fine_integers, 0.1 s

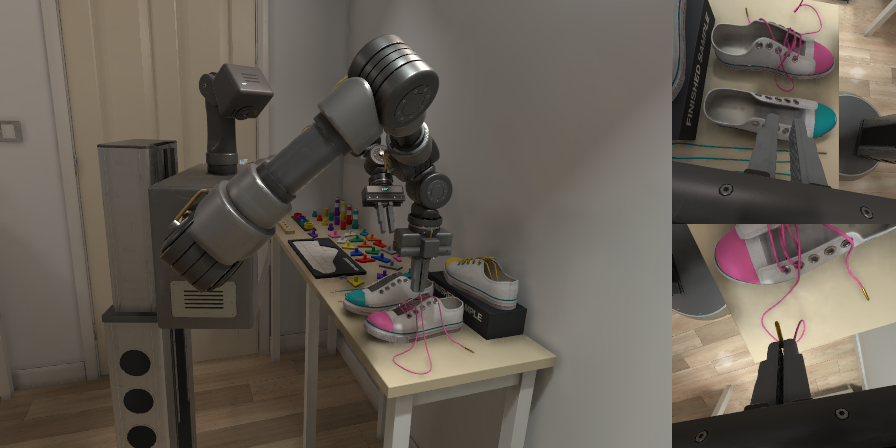R 465 -81 166, -1 1 -100, 99 16 -1, 2. L 448 199 215, 8 -58 -81, -99 -14 0, 12. Base. Camera 228 -906 507, 7 97 -25, 100 -6 4
46531,-8120,16561,-20207,-23800,-1,249,44781,19917,21456,20100,-17411,6454,1246,0,0,0

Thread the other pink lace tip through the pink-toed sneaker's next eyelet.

49277,-5796,12719,-21611,-24992,2463,26,44790,19959,21437,20089,-17403,6462,1246,0,0,1
